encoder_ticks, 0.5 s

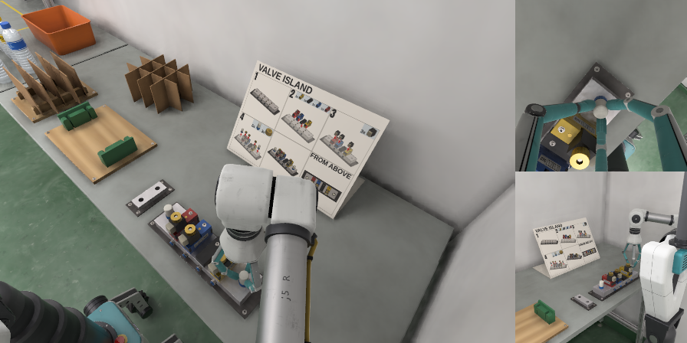R joints 61 81 -55 116 -93 96 24, 392 -361 74, -2 0 -100, -99 -16 2, 18, tips 0 -16 199, 13 7 200, -13 8 200. Torso joints 330. Base. Camera 215 -532 696, 51 42 -75, 65 -76 2
2741,2971,1422,3370,993,3139,2322,18,0,-16,199,13,7,200,-13,8,200,330,0,0,2048

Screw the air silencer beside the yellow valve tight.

2742,2971,1423,3370,993,3139,2321,29,0,-21,200,19,10,199,-18,11,199,330,0,0,2048
